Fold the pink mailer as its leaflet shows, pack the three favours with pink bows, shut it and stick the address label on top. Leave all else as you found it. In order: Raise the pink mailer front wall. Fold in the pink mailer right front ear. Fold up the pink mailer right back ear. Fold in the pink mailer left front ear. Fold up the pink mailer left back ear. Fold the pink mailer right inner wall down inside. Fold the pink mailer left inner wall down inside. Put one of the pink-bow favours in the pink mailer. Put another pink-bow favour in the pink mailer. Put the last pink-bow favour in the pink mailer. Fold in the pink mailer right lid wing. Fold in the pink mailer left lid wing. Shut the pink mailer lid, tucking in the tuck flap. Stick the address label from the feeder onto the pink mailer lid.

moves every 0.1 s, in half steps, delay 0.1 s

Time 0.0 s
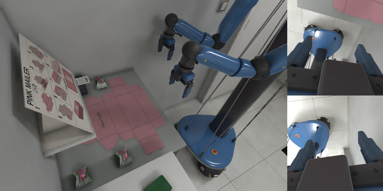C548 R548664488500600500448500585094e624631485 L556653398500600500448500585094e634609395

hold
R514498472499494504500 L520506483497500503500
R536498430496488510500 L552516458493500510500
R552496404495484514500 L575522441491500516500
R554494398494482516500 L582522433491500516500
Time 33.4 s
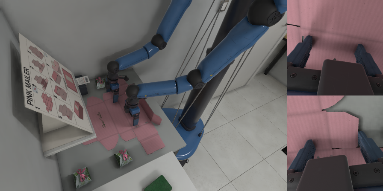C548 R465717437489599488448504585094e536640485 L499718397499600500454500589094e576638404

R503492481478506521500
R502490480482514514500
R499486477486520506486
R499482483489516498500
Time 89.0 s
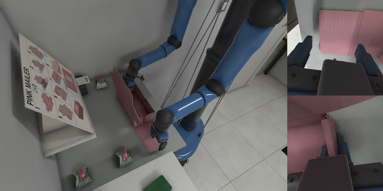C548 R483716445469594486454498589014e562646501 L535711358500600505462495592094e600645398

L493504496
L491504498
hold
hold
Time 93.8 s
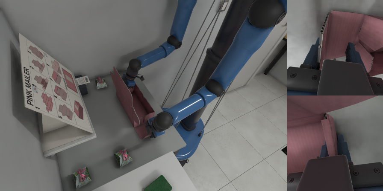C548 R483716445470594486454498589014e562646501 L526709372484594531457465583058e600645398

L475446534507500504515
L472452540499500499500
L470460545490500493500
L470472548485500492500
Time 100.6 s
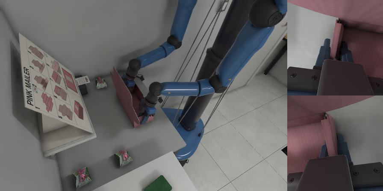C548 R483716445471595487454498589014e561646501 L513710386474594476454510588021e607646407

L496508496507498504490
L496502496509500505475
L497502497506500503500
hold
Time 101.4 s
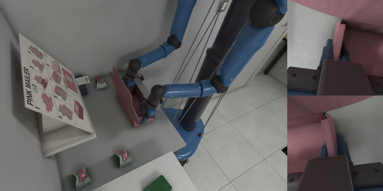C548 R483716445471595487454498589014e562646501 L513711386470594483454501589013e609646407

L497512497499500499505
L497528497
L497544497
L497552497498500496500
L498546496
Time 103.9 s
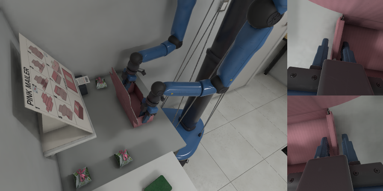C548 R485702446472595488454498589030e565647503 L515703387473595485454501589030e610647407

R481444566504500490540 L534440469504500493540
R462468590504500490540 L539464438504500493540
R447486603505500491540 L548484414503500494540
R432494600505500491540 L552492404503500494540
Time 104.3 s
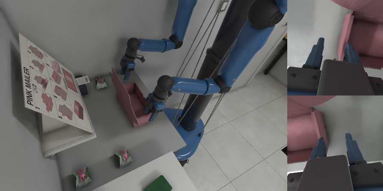C548 R482689460478597490453499589051e564647503 L523690380477597488454500589054e613647407

R421498582505502491529 L546494401503500494500
R407508532 L512500400503498494500
R397516480 L473506408501496496500
R394522450 L437512427
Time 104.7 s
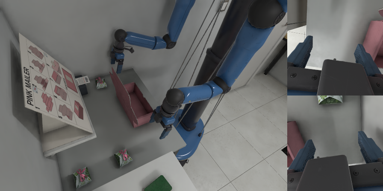C548 R465689476484598492454500589094e550645500 L531689359481598490454499589094e609646405

R404522443503502500500 L415516445499496499500
R443512462 L407516457
L406514461500496500500
L407512462499496501500
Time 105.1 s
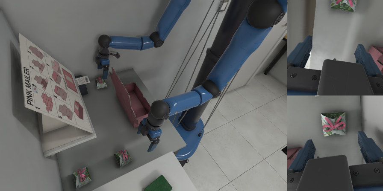C548 R446693466485599494455498589094e532639493 L514692345483598490451500587094e592643394

L415510466
L448506480
L481502494
R499500499
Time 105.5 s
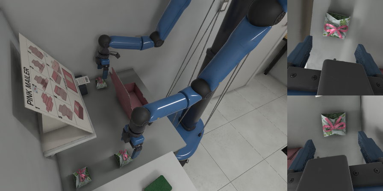C548 R447693466484599494455498589094e532639493 L497694338483598489450500587094e576635385

hold
hold
L500500500
R501500501
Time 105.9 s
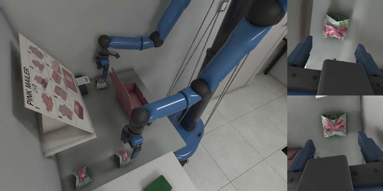C548 R446693466484599494455498589094e532639493 L497694338482598489450500587094e576635385

hold
hold
hold
hold
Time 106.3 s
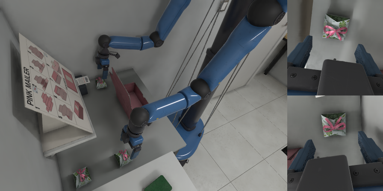C548 R447693466484599494455498589094e532639493 L497695338482598489450500587094e576635385

R498526496497504500500 L496524496500498500500
R495554493497508500500 L488548492500496500500
R493562493500508500500 L487554491
R491556495500506500500 L487548491500498500500
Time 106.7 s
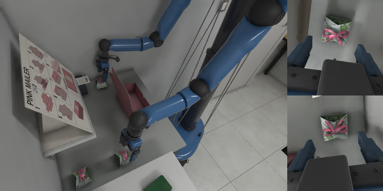C548 R446701465484598493458499591094e532639493 L495701337482598489448500586094e574634384

R493548496500504500500 L490544493
R494542497 L490538493
R494540497 L491538495
R494536497499500501469 L493536493501500501469
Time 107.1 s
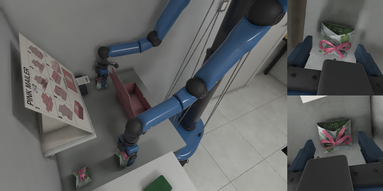C548 R444711464484599494461499592094e528638492 L493711335483598489448500585094e569630381

R496522499 L496520496
hold
L501500501
hold
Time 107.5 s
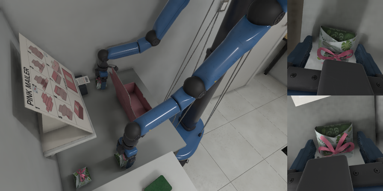C548 R443716464483598493461500592083e526637491 L492715334482598490448499585090e565627378

hold
hold
hold
R501498501 L501498501
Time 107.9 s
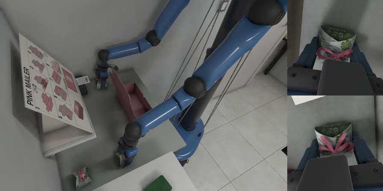C548 R443716464483598493461500592069e526637491 L492715335482598490448499585068e565627378

R516488509 L516488509
R533472517500498500500 L533474517
R548454527500492500500 L552462526497504500500
R557440535503486500500 L568452532497510500500
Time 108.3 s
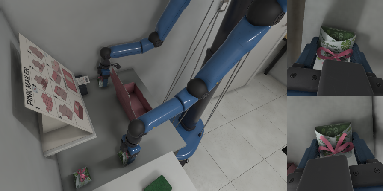C548 R448711466484598493459500591069e531639493 L496712337482598490448500586068e571632382

R563432541503482500500 L581446538499514499500
R566428543503478500500 L588444539499516499500
R568432532503472500500 L588444537499518499500
R567440515503468500500 L585444537498518496500
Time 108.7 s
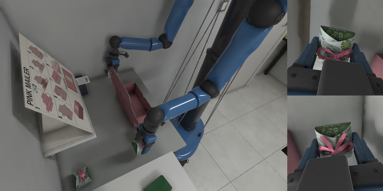C548 R462696475484598492446498584069e547644499 L515700345481598490458501591068e591642393

R555458496500460500500 L573448547498522496500
R540478480500452500500 L558454558499526499500
R532490467499450499500 L534470555499536499500
R532494459497450500500 L510484549501546499500
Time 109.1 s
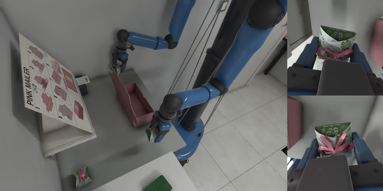C548 R473688473486598488422497562069e556646501 L530689356480598492476504597068e606646402

R530496455497450500500 L491492549503550500500
R529498453497450500500 L484494550501550499500
R529498453497450500500 L481494551501550499500
R530498452499450499500 L480496552503550500500
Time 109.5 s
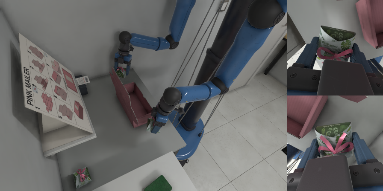C548 R480687463492598482404497528069e558646501 L528687367480598500514503599068e608646404

R530500449499452499500 L479498553501548501500
R528502445501452499500 L477498552501548501500
R527504443501450499500 L473498554503550500500
R525504439501450499500 L472500555501550499500
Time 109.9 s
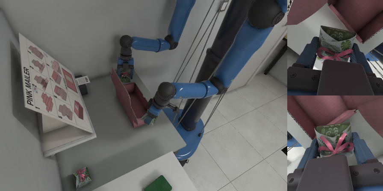C548 R487688451500598481401498490069e556646499 L523687379481598509550502587068e606646404

R524506438504452498500 L468504557500550497500
R524506441504454498500 L465506557500550497500
R515504462501470499500 L465506557500548497500
L466506553500546497500
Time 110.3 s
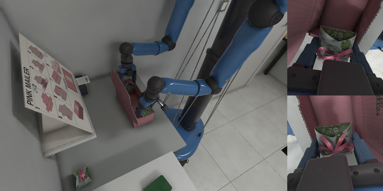C548 R492689438507599485410500456069e551645494 L515688392488598514579501561068e599645403

L479504535499530499500
R501498501 L494500513500510500500
hold
hold
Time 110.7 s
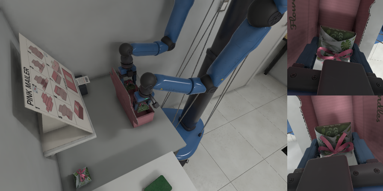C548 R492689438508599485411500454069e551645493 L511689398492598516589500546068e594644404

R500500500 L501500499
hold
L501498501
R497500500 L504498504
